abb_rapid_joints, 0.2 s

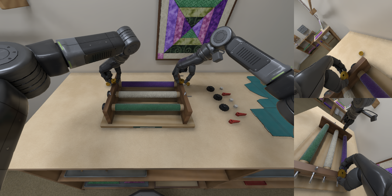R joints 99 37 -76 67 110 -76 -42, 609 -175 133, 0 0 -100, 31 95 0, 20, tips 16 29 124, 24 63 125, 6 65 125, -11 42 56, -22 42 51. L joints 114 15 -103 66 77 -110 122, 612 165 132, 0 0 -100, -22 -98 0, 20, tips 14 -29 124, 23 -64 125, 6 -64 125, -10 -43 56, -22 -42 51. Torso joints 195. Base. Head 0 36. Camera 154 -1 461, 71 0 -70, 0 -100 0
T_ROB_R: MoveAbsJ [99.5,37.2,-75.9,67.4,109.5,-76.4,-42.5], vmax, fine, tool0;
T_ROB_R: g_MoveTo 19.9;
T_ROB_R: Set_thumb [15.6,29.2,123.8];
T_ROB_R: Set_index [24.3,63.3,125.2];
T_ROB_R: Set_middle [6.4,65.0,124.6];
T_ROB_R: Set_ring [-10.6,42.5,55.5];
T_ROB_R: Set_little [-22.1,41.8,50.6];
T_ROB_L: MoveAbsJ [114.3,14.5,-103.1,66.4,77.1,-109.6,122.5], vmax, fine, tool0;
T_ROB_L: g_MoveTo 20.1;
T_ROB_L: Set_thumb [14.2,-28.8,124.0];
T_ROB_L: Set_index [23.4,-63.8,125.0];
T_ROB_L: Set_middle [6.3,-64.1,125.4];
T_ROB_L: Set_ring [-10.1,-43.1,55.9];
T_ROB_L: Set_little [-22.1,-42.2,50.8];
Set_torso [195.2];
Set_base [0.0,0.0,0.0];
Set_head [-0.1,36.3];

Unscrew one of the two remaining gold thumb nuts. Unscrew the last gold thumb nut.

T_ROB_R: MoveAbsJ [99.5,28.9,-73.8,50.8,114.9,-90.7,-68.0], vmax, fine, tool0;
T_ROB_R: g_MoveTo 5.1;
T_ROB_R: Set_thumb [15.6,42.8,119.8];
T_ROB_R: Set_index [22.8,55.8,123.2];
T_ROB_R: Set_middle [6.4,59.0,122.6];
T_ROB_R: Set_ring [-10.8,42.8,55.2];
T_ROB_R: Set_little [-21.3,40.9,51.2];
T_ROB_L: MoveAbsJ [115.4,5.7,-112.0,49.1,90.1,-113.9,133.6], vmax, fine, tool0;
T_ROB_L: g_MoveTo 5.5;
T_ROB_L: Set_thumb [16.2,-42.9,119.5];
T_ROB_L: Set_index [22.9,-57.3,123.0];
T_ROB_L: Set_middle [5.8,-56.6,122.9];
T_ROB_L: Set_ring [-10.4,-42.5,56.2];
T_ROB_L: Set_little [-21.5,-41.4,51.5];
Set_torso [196.4];
Set_base [0.1,-0.1,0.0];
